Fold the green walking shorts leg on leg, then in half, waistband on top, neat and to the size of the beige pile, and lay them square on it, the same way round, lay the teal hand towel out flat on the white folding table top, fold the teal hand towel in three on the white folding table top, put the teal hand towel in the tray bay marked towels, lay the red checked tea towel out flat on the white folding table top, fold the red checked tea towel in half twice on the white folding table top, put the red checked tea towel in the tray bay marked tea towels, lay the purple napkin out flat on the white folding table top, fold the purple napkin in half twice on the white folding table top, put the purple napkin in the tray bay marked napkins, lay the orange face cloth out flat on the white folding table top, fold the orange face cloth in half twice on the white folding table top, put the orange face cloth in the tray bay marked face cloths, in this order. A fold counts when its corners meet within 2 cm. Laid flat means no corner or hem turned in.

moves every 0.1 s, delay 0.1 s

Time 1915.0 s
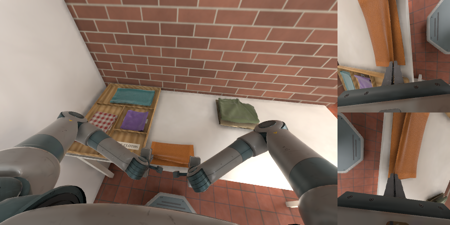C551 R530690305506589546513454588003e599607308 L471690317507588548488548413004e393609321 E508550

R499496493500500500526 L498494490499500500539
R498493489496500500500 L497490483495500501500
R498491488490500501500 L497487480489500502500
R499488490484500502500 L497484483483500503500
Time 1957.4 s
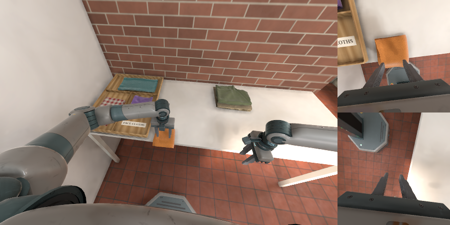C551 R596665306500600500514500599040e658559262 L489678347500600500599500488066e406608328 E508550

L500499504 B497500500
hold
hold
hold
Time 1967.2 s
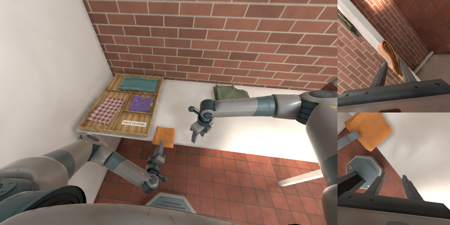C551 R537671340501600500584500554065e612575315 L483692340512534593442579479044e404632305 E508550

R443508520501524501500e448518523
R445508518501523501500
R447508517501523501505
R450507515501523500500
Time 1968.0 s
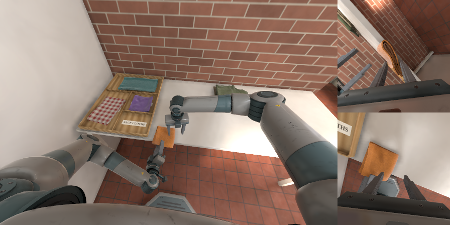C551 R506677350501600499600499506073e582585324 L484691340512534593442579479044e405632305 E508550

R456519506501514501504
R461521505501512501500
R469522503501511500500
R480520502501509500500
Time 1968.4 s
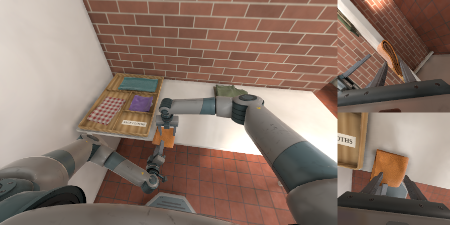C551 R493683352500600500600500492077e569590325 L484691340513534593442579479044e405632305 E508550

R489518501
R496517500
R499516499
R500514498
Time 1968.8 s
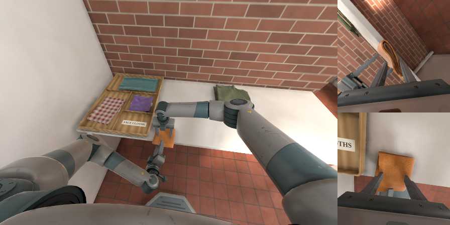C551 R490689353501600500599499487077e565594324 L484691340513534593442579479044e405632305 E508550

R501510499500501500500
hold
R501503499
hold
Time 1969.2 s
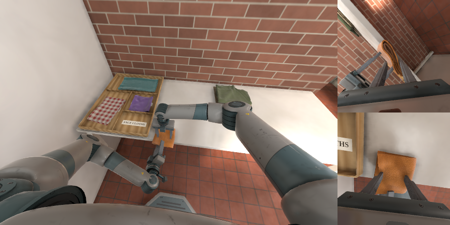C551 R490692353500600500599500486077e564596323 L484691340513534593442579479044e405632306 E508550

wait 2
L501501500500499498508
L502503501499499496516
L503505501499498494500
L503505501499498493500
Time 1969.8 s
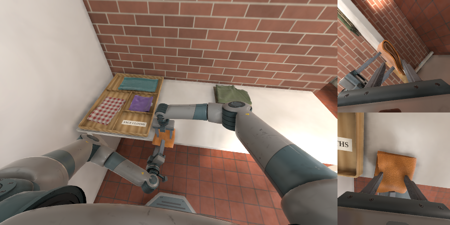C551 R490692353500600500599500486077e564596323 L484692340512534593444580478060e405632305 E508550

L502504500
hold
hold
hold
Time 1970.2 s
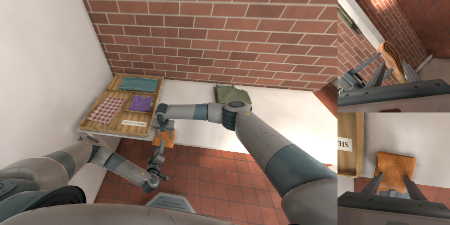C551 R490692353500600500599500486077e564596323 L484693341513534593449583477060e405633304 E508550

hold
hold
hold
L502499499
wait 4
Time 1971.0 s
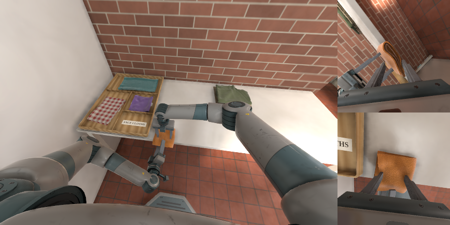C551 R490692353500600500599500486077e564596323 L485694341513534593449583476060e405633304 E508550

L501501501500499499505
L502503503500499497510
L504504508
L505504513500499497503
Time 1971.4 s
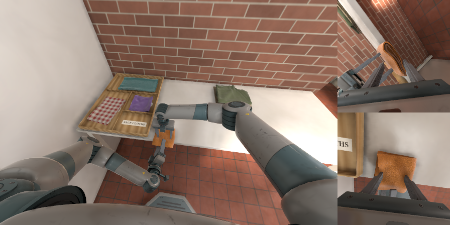C551 R490692353500600500599500486077e564596323 L485694342513534593451584476070e405633304 E508550

L505503517
L504502517500500499490
L502499512500501502500
L501497506500502505482
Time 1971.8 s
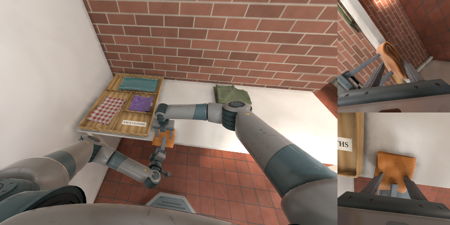C551 R490692353500600500599500486077e564596323 L486695346513534593452585476063e406633305 E508550

L499494500501502507500e501494508
L498493496501503508493
L497493496501502507500
L497494496501502506500
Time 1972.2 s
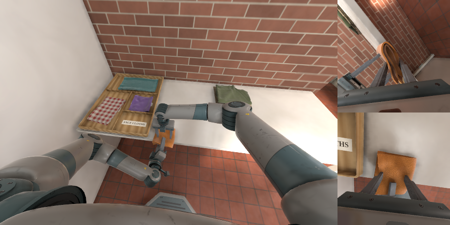C551 R490692353500600500599500486077e564596323 L486694347513534593445581478044e406631307 E508550

hold
hold
L500498499
hold
hold
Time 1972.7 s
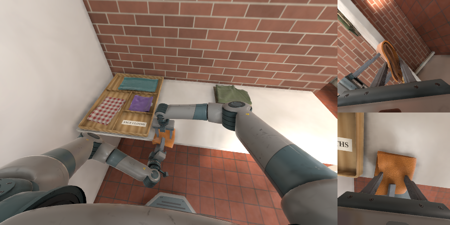C551 R490692353500600500599500486077e564596323 L485693346513534593442579479044e406631308 E508550

L501500497500500499508
L502502494499499497520
R502501499 L502505491499498495500
L502506489499497493512
R502501500 L502507490499497493500
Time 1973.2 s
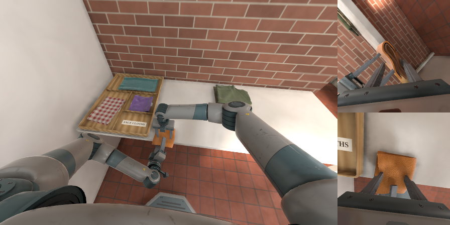C551 R490692353500600500599500486077e564596323 L485694345513535593445581478075e406632306 E508550

R502501501 L502506492499497493500
R502501503
R502502505 L501501497500499497500
R503502508
